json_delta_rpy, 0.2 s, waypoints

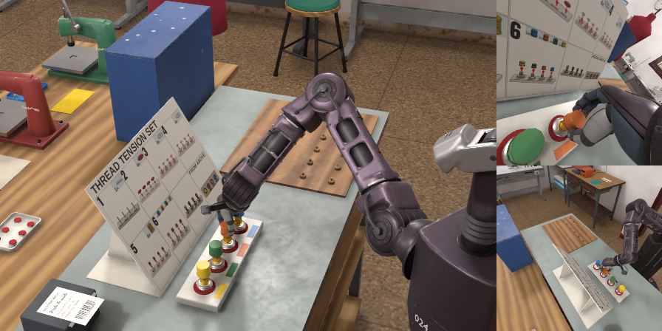R 207 -558 83, 0 0 -100, -32 -95 0, 26, tips 10 19 104, 21 58 105, 5 57 105, -8 34 49, -18 33 44. Base. Camera 860 538 1127, -45 -69 -57, -83 56 -2

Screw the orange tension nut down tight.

{"arm": {"position": {"x": 2.2, "y": -0.3, "z": 0.1}, "rotation": {"roll": -0.3, "pitch": -0.2, "yaw": 0.1}, "grip": 0.56, "thumb": {"thumb_x": 1.6, "thumb_y": -10.0, "thumb_z": 0.0}, "index": {"index_x": -0.5, "index_y": 10.1, "index_z": -0.1}, "middle": {"middle_x": 0.0, "middle_y": 12.1, "middle_z": 0.0}, "ring": {"ring_x": 0.0, "ring_y": 0.0, "ring_z": 2.0}, "little": {"little_x": 0.5, "little_y": -0.5, "little_z": 1.5}}, "base": {"forward": 0.1, "left": 0.1, "turn_left": 0.0}}
